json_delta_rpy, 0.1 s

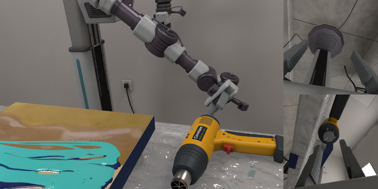R 560 -405 803, -12 -99 0, 64 -8 77, 40. L 309 -1 921, 0 0 -100, 0 -100 0, 104. Camera 609 -1075 1169, -35 84 -41, 94 34 -9

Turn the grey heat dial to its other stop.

{"right": {"position": {"x": 0.2, "y": 1.8, "z": 0.1}}}
